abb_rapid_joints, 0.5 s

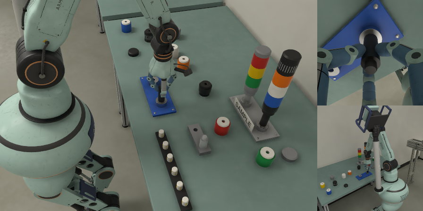R joints -6 16 133 -1 23 165, 335 38 83, 0 1 -100, -93 -37 -1, 17, tips 0 -15 144, 14 8 145, -17 7 145. Torso joints 282. Base. Camera 134 -693 804, 17 66 -73, 97 -24 1
MoveAbsJ [-5.8,16.4,132.5,-0.8,23.4,164.9], vmax, fine, tool0;
g_MoveTo 17.4;
Set_thumb [0.0,-15.4,144.0];
Set_index [14.4,8.2,144.9];
Set_middle [-16.7,7.1,145.4];
Set_torso [282.1];
Set_base [0.0,0.0,0.0];

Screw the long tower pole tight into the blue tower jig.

MoveAbsJ [-5.9,16.1,132.5,-1.0,23.7,167.4], vmax, fine, tool0;
g_MoveTo 19.0;
Set_thumb [0.0,-17.6,144.1];
Set_index [16.6,9.2,145.0];
Set_middle [-17.9,8.3,145.5];
Set_base [-0.1,0.2,0.0];
